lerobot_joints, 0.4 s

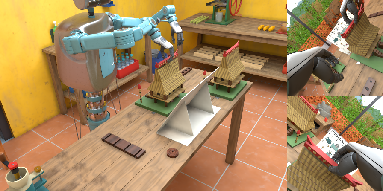R joints 106 8 -93 94 62 -97 105, 521 -2 1060, 3 1 -100, 94 -35 3, 13, tips 15 32 124, 23 61 126, 6 61 125. L joints 67 52 -37 101 78 -84 -4, 529 263 1072, 0 0 -100, -75 66 0, 36, tips 15 -21 124, 23 -72 125, 6 -72 125. Torso joints 313. Base. Camera 820 -1407 1641, -27 82 -50, 96 28 -5
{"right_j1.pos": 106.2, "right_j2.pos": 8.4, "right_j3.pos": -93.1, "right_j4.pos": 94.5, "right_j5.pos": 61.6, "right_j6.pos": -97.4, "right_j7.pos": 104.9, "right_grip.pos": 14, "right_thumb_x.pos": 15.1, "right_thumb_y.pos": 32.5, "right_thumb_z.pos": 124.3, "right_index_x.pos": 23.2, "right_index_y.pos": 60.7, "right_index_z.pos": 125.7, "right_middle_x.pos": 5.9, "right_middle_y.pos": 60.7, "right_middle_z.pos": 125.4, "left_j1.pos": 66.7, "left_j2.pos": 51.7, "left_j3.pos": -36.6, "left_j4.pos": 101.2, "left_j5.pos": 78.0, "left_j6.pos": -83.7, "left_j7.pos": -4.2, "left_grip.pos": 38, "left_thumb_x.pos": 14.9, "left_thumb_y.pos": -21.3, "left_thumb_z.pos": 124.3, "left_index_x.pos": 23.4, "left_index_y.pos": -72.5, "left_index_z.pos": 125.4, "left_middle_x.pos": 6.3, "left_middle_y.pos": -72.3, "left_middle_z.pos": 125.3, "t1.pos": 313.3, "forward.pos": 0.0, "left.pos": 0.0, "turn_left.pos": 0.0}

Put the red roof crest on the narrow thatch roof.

{"right_j1.pos": 105.1, "right_j2.pos": 8.4, "right_j3.pos": -93.8, "right_j4.pos": 94.7, "right_j5.pos": 60.6, "right_j6.pos": -96.9, "right_j7.pos": 105.5, "right_grip.pos": 0, "right_thumb_x.pos": 15.0, "right_thumb_y.pos": 45.5, "right_thumb_z.pos": 120.3, "right_index_x.pos": 22.1, "right_index_y.pos": 53.5, "right_index_z.pos": 123.5, "right_middle_x.pos": 5.8, "right_middle_y.pos": 55.9, "right_middle_z.pos": 123.4, "left_j1.pos": 66.7, "left_j2.pos": 51.7, "left_j3.pos": -36.6, "left_j4.pos": 101.2, "left_j5.pos": 78.0, "left_j6.pos": -83.7, "left_j7.pos": -4.2, "left_grip.pos": 38, "left_thumb_x.pos": 14.9, "left_thumb_y.pos": -21.4, "left_thumb_z.pos": 124.3, "left_index_x.pos": 23.2, "left_index_y.pos": -71.8, "left_index_z.pos": 125.4, "left_middle_x.pos": 6.3, "left_middle_y.pos": -71.6, "left_middle_z.pos": 125.3, "t1.pos": 313.3, "forward.pos": 0.0, "left.pos": 0.0, "turn_left.pos": 0.0}
